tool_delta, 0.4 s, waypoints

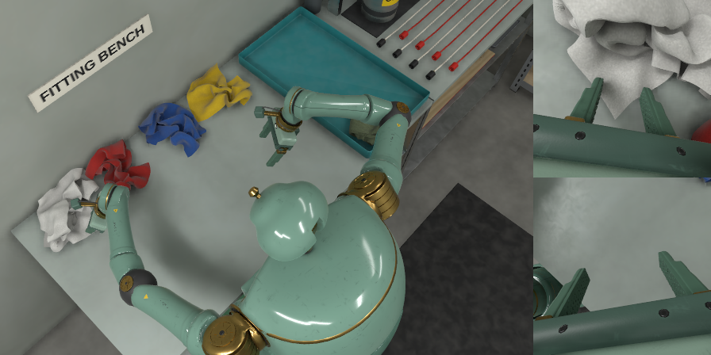R 11 1358 867, -41 91 -9, -20 0 98, 90. L -518 1549 723, -52 85 6, 12 0 99, 48. Base. Camera 2330, 1 87 49, 100 -1 0

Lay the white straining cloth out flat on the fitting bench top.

R500500500499500500501 L501499506500500500500 B500500500
